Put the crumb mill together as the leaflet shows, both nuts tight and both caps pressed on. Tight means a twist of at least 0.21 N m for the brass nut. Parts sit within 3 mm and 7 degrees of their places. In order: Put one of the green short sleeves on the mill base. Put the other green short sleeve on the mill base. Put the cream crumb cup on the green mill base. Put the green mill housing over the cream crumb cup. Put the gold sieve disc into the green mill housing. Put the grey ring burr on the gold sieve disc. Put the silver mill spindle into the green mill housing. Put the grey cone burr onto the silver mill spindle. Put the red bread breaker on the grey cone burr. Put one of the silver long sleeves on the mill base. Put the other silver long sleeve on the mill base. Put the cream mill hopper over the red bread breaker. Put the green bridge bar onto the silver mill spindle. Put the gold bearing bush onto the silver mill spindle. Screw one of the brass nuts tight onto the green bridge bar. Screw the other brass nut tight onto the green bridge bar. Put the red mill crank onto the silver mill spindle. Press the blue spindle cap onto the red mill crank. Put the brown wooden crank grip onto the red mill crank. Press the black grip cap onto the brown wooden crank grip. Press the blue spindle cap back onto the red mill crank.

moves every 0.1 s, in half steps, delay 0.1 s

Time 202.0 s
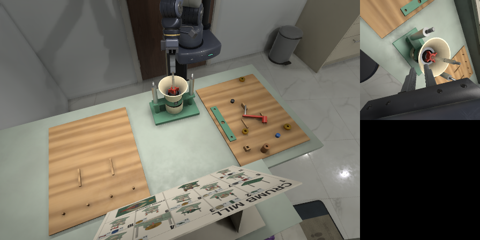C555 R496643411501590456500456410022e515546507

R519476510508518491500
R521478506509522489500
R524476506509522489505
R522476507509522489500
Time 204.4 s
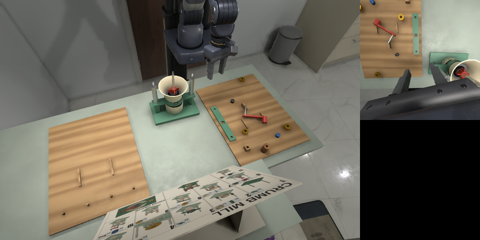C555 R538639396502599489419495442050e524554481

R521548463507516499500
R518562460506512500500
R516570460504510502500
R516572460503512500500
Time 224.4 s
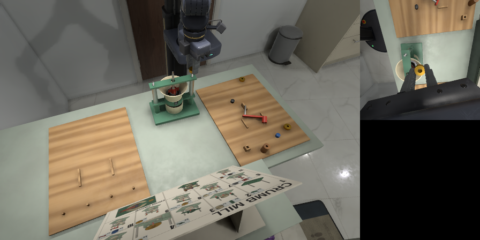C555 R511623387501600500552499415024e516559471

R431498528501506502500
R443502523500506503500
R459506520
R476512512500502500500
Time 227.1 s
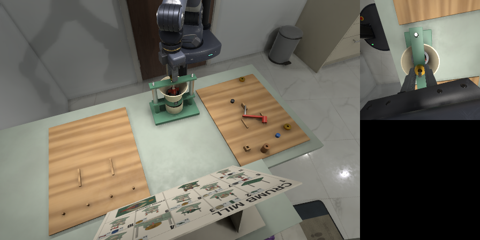C555 R496639393501600500548500412024e510557474

R498508501
R500508503
R501506502
R500506500
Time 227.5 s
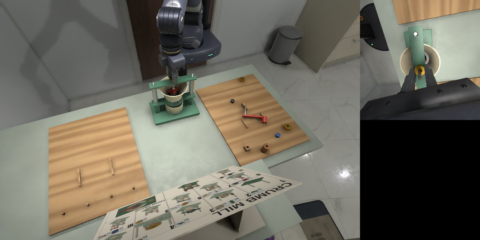C555 R496641393501600500548500412024e509558473

R500506500
hold
R500504503
hold
hold
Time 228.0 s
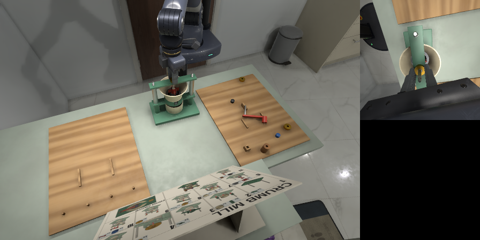C555 R496642393500600499548499412024e509558473

R500504500500500500521
hold
hold
hold
hold
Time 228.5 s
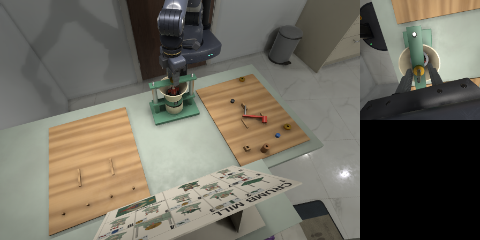C555 R496643393500600500548499412044e510558473

R500498503
hold
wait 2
R498496501
R498490501
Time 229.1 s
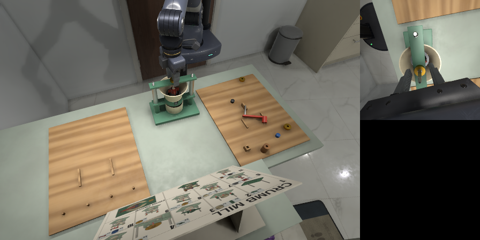C555 R496643393500600500548499412045e509558473

R500478503
R501466502
R500454500
R501446502500500500504
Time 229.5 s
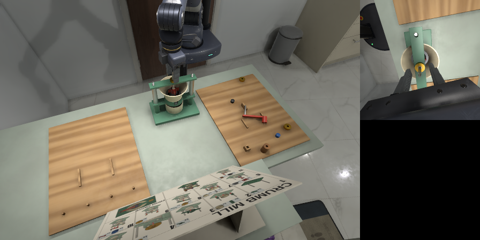C555 R496637393500600500548499412045e510557474

R509446508500496500500
R523452514500492500500
R544472523500484500500
R562494531500476500505
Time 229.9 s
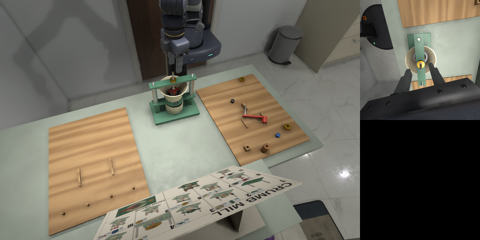C555 R501626396500600499554499416046e512554479

R572506538500472500500
R575508541500470500497
R575510541502468499500
R574512539502468499500
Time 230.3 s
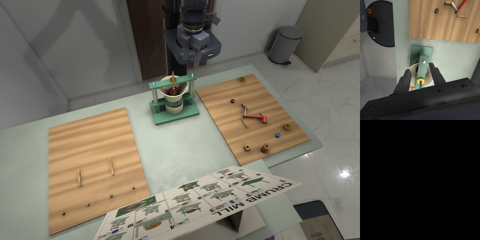C555 R515628403500600499569500428047e516552486

R574512539500468500500
R574510542500466500500
R575510544500466500500
R575512541500466500504
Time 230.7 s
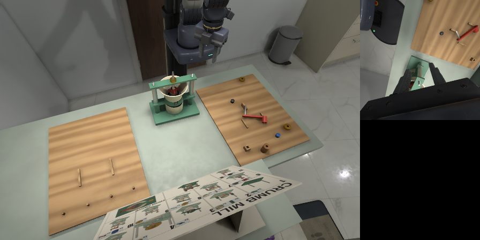C555 R532631413500600500585500448047e520549492

R574520539502466499500
R571532536500466497500
R565546536500468497500
R561558534500468500500
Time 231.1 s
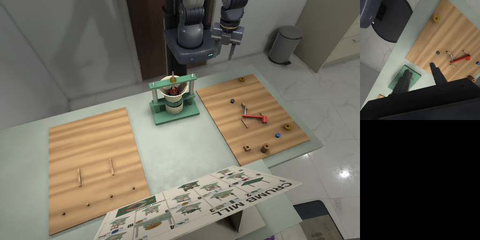C555 R548637421500600500596500472051e524548497

R561564534500468500500
R561562537502468499500
R561564537500468497503
R561568534499468498500
